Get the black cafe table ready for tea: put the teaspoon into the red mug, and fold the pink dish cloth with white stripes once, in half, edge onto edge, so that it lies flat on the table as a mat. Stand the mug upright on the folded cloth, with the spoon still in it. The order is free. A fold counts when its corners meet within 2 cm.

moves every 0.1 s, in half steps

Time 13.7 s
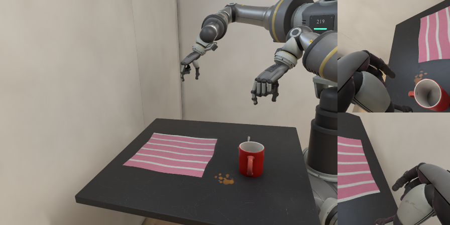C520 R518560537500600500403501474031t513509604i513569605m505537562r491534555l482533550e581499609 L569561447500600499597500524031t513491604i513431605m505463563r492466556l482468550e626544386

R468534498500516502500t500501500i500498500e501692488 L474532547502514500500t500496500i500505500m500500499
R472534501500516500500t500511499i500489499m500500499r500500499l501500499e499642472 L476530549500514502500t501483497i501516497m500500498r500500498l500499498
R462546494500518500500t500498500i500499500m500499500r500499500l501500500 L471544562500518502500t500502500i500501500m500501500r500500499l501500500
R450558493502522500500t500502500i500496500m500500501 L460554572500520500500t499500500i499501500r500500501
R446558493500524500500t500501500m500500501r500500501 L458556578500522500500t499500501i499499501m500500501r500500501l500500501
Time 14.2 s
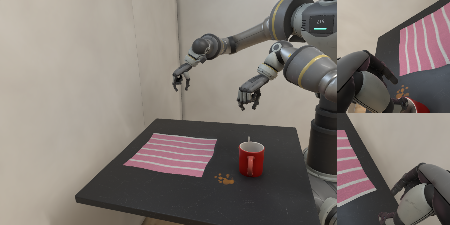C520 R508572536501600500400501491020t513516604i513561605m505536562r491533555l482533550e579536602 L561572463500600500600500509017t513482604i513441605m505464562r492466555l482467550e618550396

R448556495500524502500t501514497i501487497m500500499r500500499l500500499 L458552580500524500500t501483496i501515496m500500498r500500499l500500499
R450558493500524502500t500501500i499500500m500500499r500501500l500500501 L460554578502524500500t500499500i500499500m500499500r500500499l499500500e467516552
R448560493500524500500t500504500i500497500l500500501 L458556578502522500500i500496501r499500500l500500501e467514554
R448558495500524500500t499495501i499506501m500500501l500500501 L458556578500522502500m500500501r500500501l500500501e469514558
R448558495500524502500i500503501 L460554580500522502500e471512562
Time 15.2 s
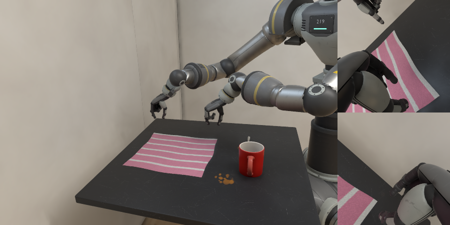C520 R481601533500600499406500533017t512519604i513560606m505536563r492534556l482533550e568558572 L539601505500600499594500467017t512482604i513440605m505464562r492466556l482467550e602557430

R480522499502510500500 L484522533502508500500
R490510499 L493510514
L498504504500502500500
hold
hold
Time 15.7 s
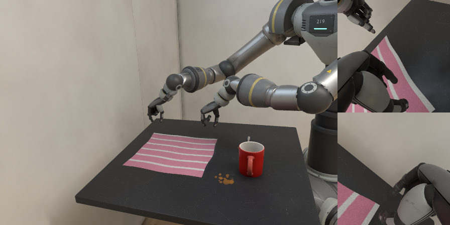C520 R478604533500600500407500537017t512519604i513560606m505536563r492534556l482533550e567559569 L536604510500600500593499463017t512482604i513440605m505464562r492466556l482467550e601557434

R502516500 L500514498e500500498
R504534498 L498532498e504506502
R506552496 L498550496e510516507
R504560498498500502500 L498558498502500502500e515520511
R504552498 L500552500e513516511
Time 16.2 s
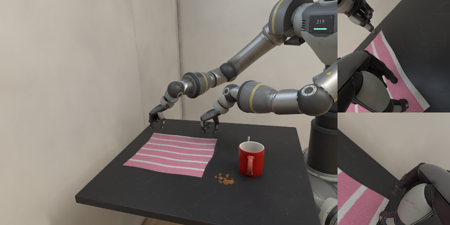C520 R479612532500600500407500537017t512519604i513560606m505536563r492534556l482533550e568562567 L536612509500600500593500463017t512482604i513440605m505464562r492466556l482467550e603559436

R502534500 L500536500
R500516500
L502506500
hold
hold
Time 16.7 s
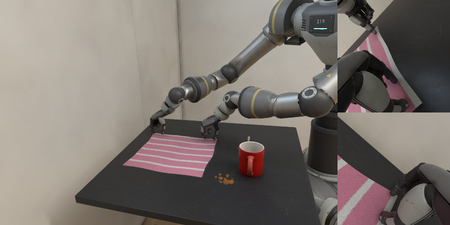C520 R479619532499600499407500537017t512519604i513560606m505536563r492534556l482533550e569563565 L536619509500600501593501463017t512482604i513440605m505464562r492466556l482467550e604561437

hold
R500504500 L498502500
R500506500
R500508500 L500504502
R500506500
L500502500
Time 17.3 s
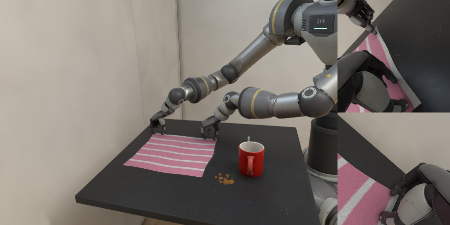C520 R479620532499600500407499537017t512518604i513559606m505536563r492534556l482533550e569563565 L536619509500600501593501463017t512482604i513440605m505464562r492466556l482467550e604561437

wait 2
Ri499501499
hold
R500506500 L500504500
Ri500501500
R502508500t501504500i501497500l500500499 L500506500
Rt501510499i501491499m500500498r500500498l500500498 L500506500
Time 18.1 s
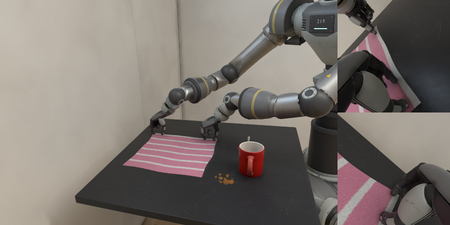C520 R479620532499600499407499537016t512519604i513559605m505536563r492534556l482533550e569563564 L536620509499600501593501463017t512482604i513440605m505464562r492466556l482467550e604561438

Rt502517496i502485496m500500497l501500498 L500506500
Ri502486496r500500498l501500498
Rt501509498i501494499m500500497r500500498l501500498
Rt500503500i499502502m500500497r500500498 Lt501501501
Ri499504502r500500498l500500498 Lt501499501i500503500
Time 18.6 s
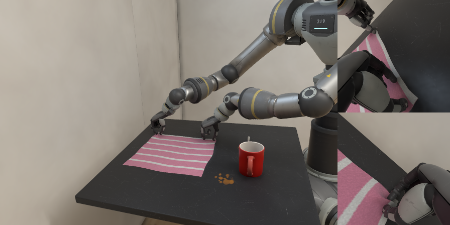C520 R480620532499600499407500537001t513529603i514547603m505536558r492534552l483533547e569563564 L536620509499600501593501463017t512480604i513438606m505464562r492466556l482467550e604561438

R500506502t501506499i500498500m500500497r500500498l500500498 L498508498t500496501i500506500
R502506502t501508498i501496499r500500498 L496508500t500496500i500506500
R504508502i501495499m500500497r500500498l500501498 L494510500t500495500i500507500
R504508500t500506498i500496499r500500498 L494510500t500495500i500507500
R506508500r500500498l500501498 L494508500i501507500
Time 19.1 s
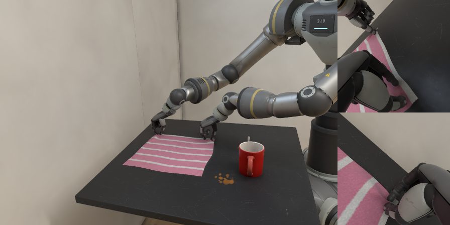C520 R481620532499600499407499537000t513532602i514545603m506536554r492534549l482534544e570564565 L535620510499600501593501463008t512476605i512446606m505464562r492466556l482467550e604561439

R506508500t501506499m500501499r500501498 L494508500t501495500i501508500
R506508500m500501499l500501499 L494508500t501494499i501508499
R508510500l500501499 L494508500t501494500i501509499
R508510500t501505499i501495499m500501499r500501499 L494508500t500495500i501508499
R508512498 L494508500t500496500i501507499
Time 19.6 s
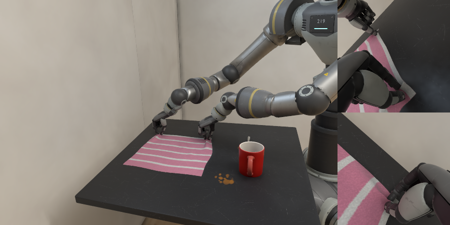C520 R482620531499600499407499537000t512534602i514546604m506538553r492535547l482535543e571564565 L533620511499600501593501463000t512469605i514455606m505464562r492466556l482467550e603560440

R508512498t501505498i501494498 Lt500495500i501507498
Rt501506498i501493498r499501499 L496508498t500496500i500504499
Lt501493498i501507498r500500499l500500499
R502510502 Lt501488495i502512495m500500498r500500498l501500498
Lt502485494i503515494m500500497r500500497
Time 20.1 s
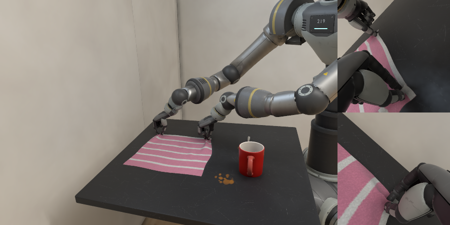C520 R482620531499600499407499537000t512534603i514546604m506538553r491536547l482535543e571564566 L533620511500600501593501463000t512469605i514458605m505464561r492466554l482467549e603560441

Ll501500498
Rt501507498 Lm500500497r500500498l501500498
Lm500500497r500500498
Lr500500498l500500498
Lm500500497r500500498l500500498
Lr500500498
R502504498502498498500 L498500494m500500498r500500498l500500498
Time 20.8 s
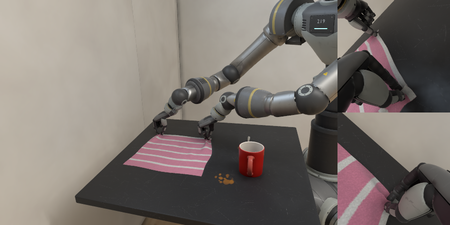C520 R482620531499600499407499537000t512534603i514546604m506538553r491536547l482535543e571564566 L533620511499600501593501463000t512469605i514458605m505463555r492467550l482467545e603560441

R502492494502496498500 L497490490m500500498r500500498
R497474488502494498500i501493497 L493472488r500499498l500499499
R495458484500492498500t501508497 L493458486498500500500m500499498l500499499
R495462488500494498500 L495464488498500498500
R498476492500496498500 L498478492r499499499l500499499
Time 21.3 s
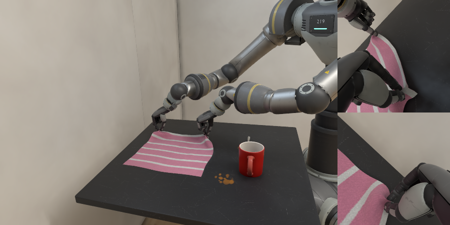C520 R482613528500600500405500532000t512534603i514546604m506538553r491536547l482535543e569563566 L532612508500600500593500463000t512469605i514459605m505463553r492466548l482466544e601558437

R498488496 L498490496
hold
Lr500499499l500499500
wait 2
Lr500499500
R500492500 L500492500
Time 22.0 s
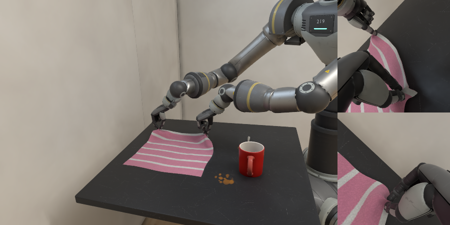C520 R482611528501600500405501531000t512534603i514546604m506538553r491536547l482535543e569562566 L531611507500600500593500463000t512469605i514459605m505462553r492464547l482465543e601557436

R500476500502498500500 L500474500
R500448500502496500500 L500446500
R502418500500494500500 L500418502e473456477
R500398502498494500500 L500398502e463434474
R500390502500492500500 L500390502e461422474
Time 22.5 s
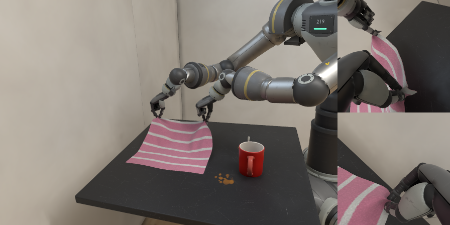C520 R482595528500600500404500528000t512534603i514546604m506538553r491536547l482535543e567557571 L531594507500600500593500463000t512469605i514459605m505462553r492464547l482465543e596548432

R500388502500492500500 L502390502e463420480
R500388500500492500500 L502388502e465414482
R500388500500492500500 L500388502e469408486
R500388500500492500500 L500388502e473398489
R500388500500492500500 L502388504e480392491
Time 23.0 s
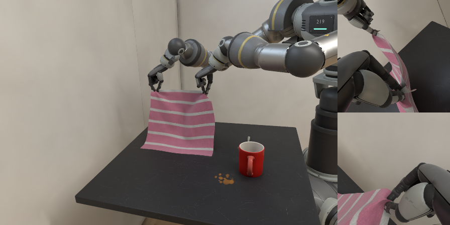C520 R482564528500600500402500520000t512534603i514546604m506538553r491536547l482535543e560547574 L531564508500600500593500463000t512469605i514459605m505462553r492464547l482465543e587524427

R500390502500494500500 L502390504e486392495
R500408502500494498500 L500408502502500500500e494404496
R500434500 L500434500e498432498
R500464500500498500500 L500462500e500466500
R498488500
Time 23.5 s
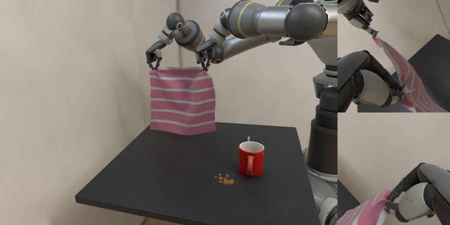C520 R482543528500600500401500516000t512534603i514546604m506538553r491536547l482535543e555539572 L532543509500600500593500463000t512469605i514459605m505462553r492464547l482465543e585503427

R498496500
R500500500
hold
hold
hold
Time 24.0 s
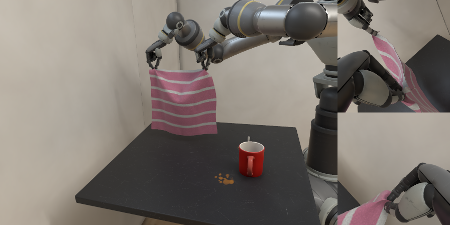C520 R482543528500600500401500516000t512534603i514546604m506538553r491536547l482535543e555539572 L532542509500600500593500463000t512469605i514459605m505462553r492464547l482465543e585503427

R495512488 L495512488
R491526474 L489526473
R482544453 L479542451498500500500
R475552437 L475552437
R472554425 L472554425
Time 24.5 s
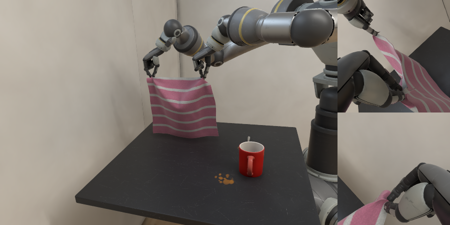C520 R478551519500600500401500516000t512534603i514546604m506538553r491536547l482535543e553542565 L528551499500600499593500463000t512469605i514459605m505462553r492464547l482465543e587508420

R472552419500498500500 L472552419
R472556419 L472554419e524526455
R474562425 L472560423e522526461
R474564429 L472564427e520532467
R474566429 L474568427e521536471
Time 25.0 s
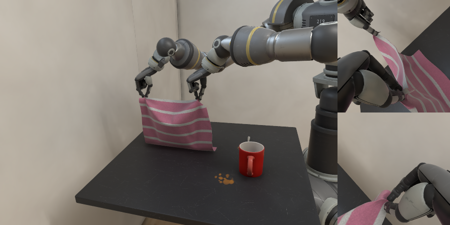C520 R471567499501600501401501515000t512534603i514546604m506538553r491536547l482535543e550545546 L521566479500600500593500463000t512469605i514459605m505462553r492464547l482465543e593517409

R474566429 L474568427e519534477
R477562433 L477562433e517530483
R483550449 L481550449e513524489
R488532465 L486534465
R495518484 L493516482
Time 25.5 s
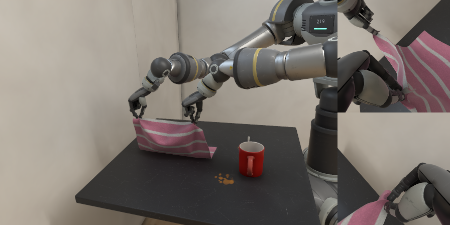C520 R466581483501600501401501515000t512534603i514546604m506538553r491536547l482535543e550545530 L515581463500600500593500463000t512469605i514459605m505462553r492464547l482465543e597524405

R498506496
hold
hold
hold
hold
hold
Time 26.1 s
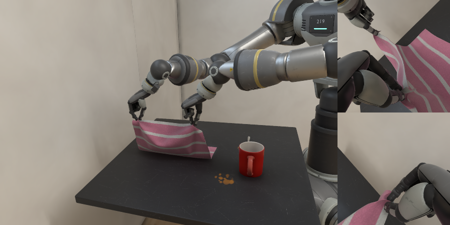C520 R465582483500600500401500515000t512534603i514546604m506538553r491536547l482535543e550545529 L515581462500600499593500463000t512469605i514459605m505462553r492464547l482465543e597524405

R504510506500502500500 L506512506
R511524513500504500500 L513526513
R519544525498506500500 L521544525
R524556537498508500500 L526556537
R524560547500510500500 L526562545502500500500
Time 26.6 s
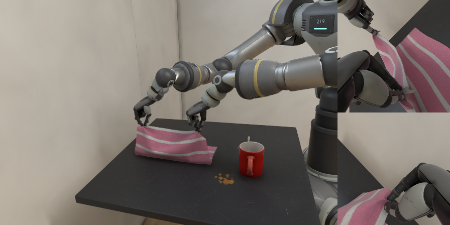C520 R470592489500600500402500520000t512534603i514546604m506538553r491536547l482535543e553551535 L520592469500600500593500463000t512469605i514459605m505462553r492464547l482465543e598530407

R521558549500510500500e518528543 L523558549
R519556549500510500500 L521556551
R519552549500510500500 L519554551e494532534
R514542539500508500500 L514542539e495524528
R509528526500506500500 L509528526e499518520
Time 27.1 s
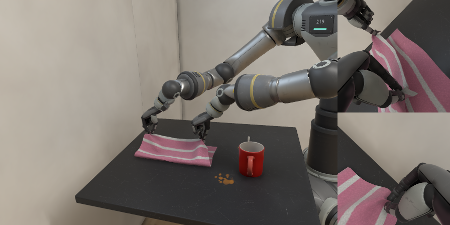C520 R474605501500600500404500528000t512534603i514546604m506538553r491536547l482535543e558558545 L524605481500600500593500463000t512469605i514459605m505462553r492464547l482465543e597539415

R505514512 L505514512e501508510
hold
L500500500
hold
hold
L500500500
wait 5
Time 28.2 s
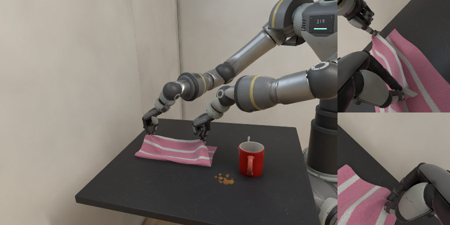C520 R474606502500600500404500529000t512534603i514546604m506538553r491536547l482535543e559558546 L525606482500600500593500463000t512469605i514459605m505462553r492464547l482465543e597540416

R505510512500502500500 L506512510
R507524522500504500500 L511524521
R510536534500506500500 L518536533
R508540538500508500500 L520540535
R510542536502508500500 L520540533
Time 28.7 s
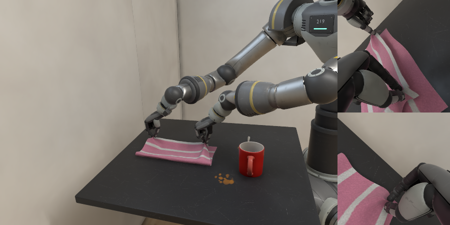C520 R476613508500600500406500533000t512534603i514546604m506538553r491536547l482535543e562561549 L528613488500600500593500463000t512469605i514459605m505462553r492464547l482465543e598545420

R509536528500506500500 L516534529
R507530522500504500500 L509530522
R505522516 L507524516
R502512508500502500500
R500504502
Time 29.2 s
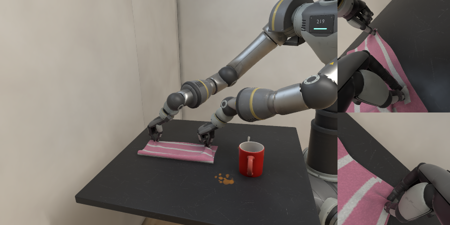C520 R478620513500600500407500537000t512534603i514546604m506538553r491536547l482535543e564563551 L531619493500600500593500463000t512469605i514459605m505462553r492464547l482465543e599550425

L500502500498500500500
hold
hold
Rt501507498
R498500500t501502499i500498499m500500502r500500501l500500501 L502502498t501491497i501506498m500500502r500501501l500501501
R494500502t500492501i499508501m500499505r501498505l501499504 L504502498t500504499i499491500m500501506r500501502l500501503
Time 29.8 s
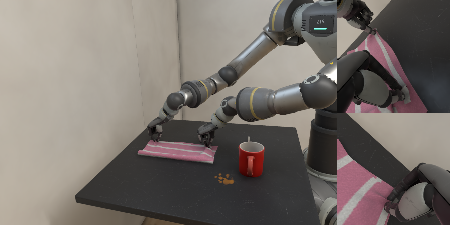C520 R478620513500600500407500537000t512534603i514546604m506538553r491536547l482535543e564563550 L531619493500600500593500463000t512469605i514458605m505463553r492464547l482465543e599550425

R494500502t501485501i499514501m500497507r500499506l501497505 L506502496t500512500i498481501m500500507r500502507l500501504
R494500502t500484501i499515501m500499507r500498507l501498506 L506502496t500515500i498480500m500499506l501502505
R494502502t500485501 L506502498t501515500i499481499m500500502l501501504
R494502502t500489501i499507501m500501503 L506502498t501511499i500487498m500500502r500501502
R494502502t500494500r500500501l500500501 L506502498t501509499i500491498r500500502
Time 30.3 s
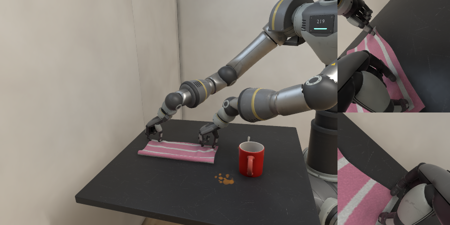C520 R476619514500600500407500537020t512516604i513561605m506537562r491534555l482533550e563562550 L532620492500600500593500463022t513483604i513435604m506463560r492466554l482467549e600550424

R494502502 L506500498i500498500m500501502l500500501
R494502502 L506502498t500495500i500503501
R494504502t500499500 L504504498t500487500i501509501m500500499r500500498l500500499
R494504500t500504500i500498500 L502504498t500482498i501513499m500500497l500500498
R496504500t501509499i501493499m500500498r500500499l500500499 L502506498l501500498
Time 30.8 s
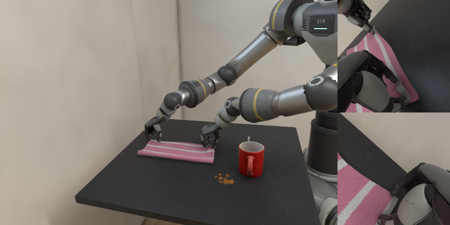C520 R475620514500600500407500537020t512515604i512559605m506537562r491534555l482533550e562562549 L534620492500600500593500463009t513474603i513442604m506463560r492466554l482467549e600551423

Rt501514498i501489497m500500497r500500497l501500498 Lt501491498i501509499m500500497r500500498l501500498
Ri501490498 Lt500498500i500504500m500500497r500500498l501500498
Rt501508499i501496499m500500497l501500498 Lt500502501i500501500r500500498
Rt500502500i500500501m500500497r500500498l500500498 Lm500500497r500500498l500500498
Rt500499501i500503501r500500498l500500498 L502504498t500503502i500499501m500500499r500499498
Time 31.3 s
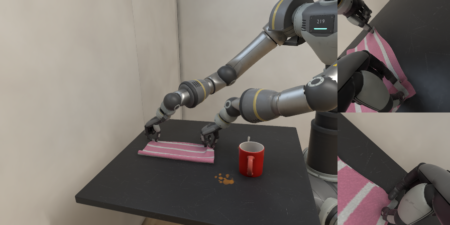C520 R475620514500600500407500537006t513525603i514550604m506537557r491534552l482533547e562562549 L534620492500600500593500463005t513470603i513443604m506463556r492466551l482467546e600551423

R500490502t500498501i499503501r500501498l500501499 L502492498t500503502i500499501m500500501r500499499l500499500
R500474500m500500501r500501500 L500476498i500499501m500500502r500499501l500500501
R500448500l500501501 L498448500m500500503r500500502l500500502
R500428500t500496501i500507501r500500502l500500501 L500430500t499507500i499499500m500500505
R500436500t500494501i500508501m499500502l500500501 L502438500t499509500i499497500r500500502
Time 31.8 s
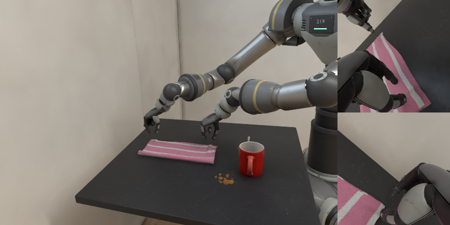C520 R475608514500600500407500537012t513522604i513556605m506537558r492534552l482534547e562560552 L534608491500600500593500463011t513476604i513442605m506464560r492466552l482467547e599547419

R500468500r500500502l500500501 L500466500m500500502l500500501
Rt500497500m500500504l500500501 Lt500505500i500498500m500500502r500500502l500500501
R498500500m500500502r500500502l500500501 Ll500500501
Rm500500502l500500501 Lr500500502l500500501
Rm500500501l500500501 Ll500500501
Rr500500501 Ll500500501
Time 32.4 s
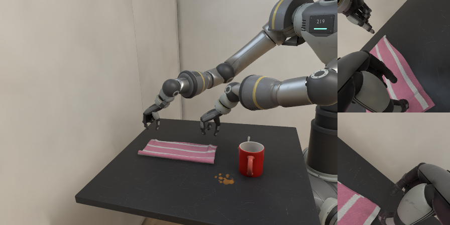C520 R474606514500600500407500537018t513518605i513561605m505536562r492534555l482534549e561559553 L534606491500600500593500463019t512482604i513439605m506464563r492466555l482467549e599545418

R500500500m500500501 L500500500t500502500i500497500
Lt500513501i500485499m499497510r499500505l500500502
Rl501500501 Lt499529498i502468494m498477529r498493525l501502512
Lt499539490i504460488m498445532r496463541l497483534
Lt500534487i505466486m499432518r497434531l494448533
Rl500499501 Lt501523486m500448502r498431509l491429509
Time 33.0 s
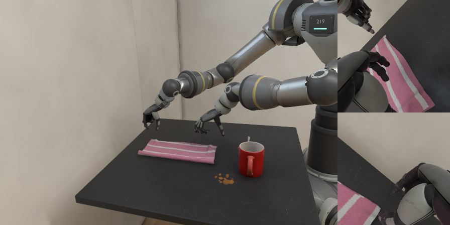C520 R474605514500600500407500537018t513518605i513561605m505536562r492534555l482534550e561559553 L534606491500600500593500463081t512519599i516399596m503418598r488436596l480454583e599545418

Lt501512491i502491494r502458495l494443489
Lm500490495l498472482
Lt500502498r501493495l500491491
R502494502 L502494496t500497503i500504503m500502503r500502502l502505505
R504480508 L505480490t500492506i500508506m500508507r500506505l502508509
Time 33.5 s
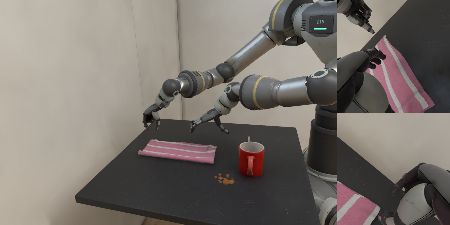C520 R475605514500600500407500537018t513518605i513561605m505536562r492534555l482533551e561559553 L534605491500600500593500463081t512530590i518391590m503391591r489392590l474396571e599545418

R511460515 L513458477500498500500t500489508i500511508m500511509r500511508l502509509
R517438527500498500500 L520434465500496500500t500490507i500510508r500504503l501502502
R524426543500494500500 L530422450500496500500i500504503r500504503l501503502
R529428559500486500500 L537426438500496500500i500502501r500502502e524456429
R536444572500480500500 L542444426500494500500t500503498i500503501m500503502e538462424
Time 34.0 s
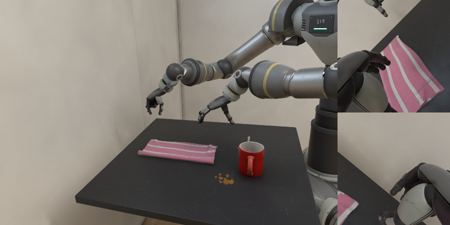C520 R480589524500600500405500532018t513518605i513561605m505536562r492534555l482533551e563556567 L540589480499600500594501466081t512518600i518402599m504402600r489401597l477405580e603537404

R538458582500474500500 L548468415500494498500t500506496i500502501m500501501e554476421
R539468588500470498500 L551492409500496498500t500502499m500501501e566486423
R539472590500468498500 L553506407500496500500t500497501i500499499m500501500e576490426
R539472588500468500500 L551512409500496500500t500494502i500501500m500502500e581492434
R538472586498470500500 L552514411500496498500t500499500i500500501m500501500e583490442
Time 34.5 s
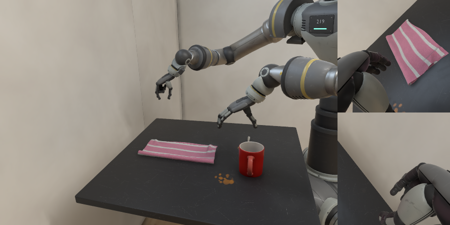C520 R490580547500600501400500505018t513518605i513561605m505536562r492534555l482533551e576543595 L554586456499600500596501471081t513518599i518404599m504404601r489403598l477406581e621533384

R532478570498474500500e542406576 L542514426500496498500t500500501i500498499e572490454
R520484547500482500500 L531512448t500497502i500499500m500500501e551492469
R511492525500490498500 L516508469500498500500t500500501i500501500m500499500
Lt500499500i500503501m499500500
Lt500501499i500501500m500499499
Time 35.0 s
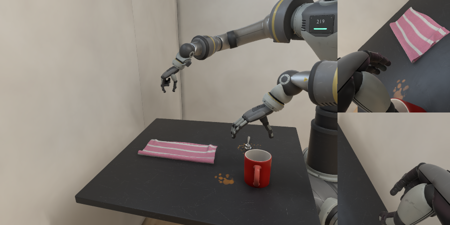C520 R495576558500600500400500490018t513518605i513561605m505536562r492534555l482533551e582526608 L561589444500600500596500473081t512517600i518404600m503404602r489403598l477406581e633531377

hold
L500500500i500499500
L500500494
L501502482
L500504464
